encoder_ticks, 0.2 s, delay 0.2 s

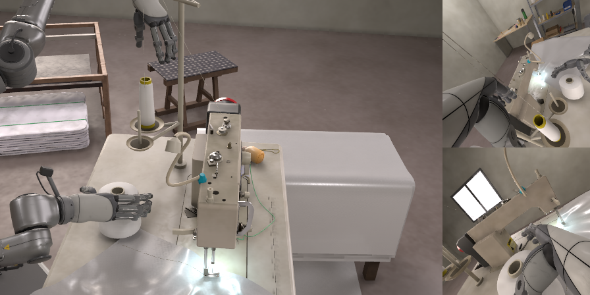R joints 55 15 -54 81 -89 30 -142, 514 273 121, -50 80 -34, 85 53 0, 104, tips 6 -34 119, 25 137 117, 7 137 117, -11 137 115. L joints 60 147 -57 113 -45 57 168, 343 503 375, 0 0 -100, -100 0 0, 104, tips 9 10 133, 25 -112 135, 6 -113 135, -11 -113 131. Torso joints 581. Camera 1454 -293 936, -61 59 -53, 67 74 5
2669,2215,1428,2974,1033,2393,436,104,6,-34,119,25,137,117,7,137,117,-11,137,115,2731,3721,1396,3336,1536,2700,3954,104,9,10,133,25,-112,135,6,-113,135,-11,-113,131,581

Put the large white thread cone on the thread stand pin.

2632,2199,1424,2950,1052,2385,370,104,7,-26,126,25,129,123,7,131,123,-11,127,122,2730,3721,1396,3336,1535,2700,3954,104,9,10,133,25,-112,135,6,-113,135,-11,-113,131,581
